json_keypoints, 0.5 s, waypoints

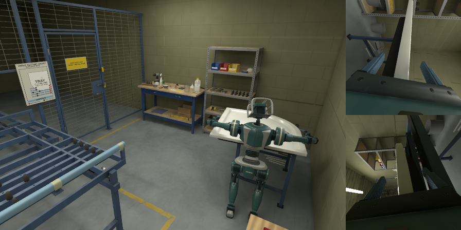R 648 -503 40, 85 52 -10, 0 -20 -98, 99. L 650 502 39, 85 -51 -10, -1 -20 98, 96. Base. Camera -1955 15 1141, 84 39 -37, 42 -91 0
{"right": {"points": [545.8, -565.1, 51.8, 647.5, -491.2, 97.9, 647.9, -514.4, -18.4]}, "left": {"points": [547.3, 563.3, 50.9, 649.0, 490.0, 96.3, 650.2, 513.4, -17.6]}, "base": [0.0, 0.0, 0.000]}

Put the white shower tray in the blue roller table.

{"right": {"points": [505.7, -597.7, 55.9, 607.0, -522.7, 108.4, 608.5, -548.1, -19.1]}, "left": {"points": [507.3, 595.6, 56.1, 608.8, 521.2, 108.8, 610.5, 546.6, -18.6]}, "base": [0.0, -0.7, 0.001]}
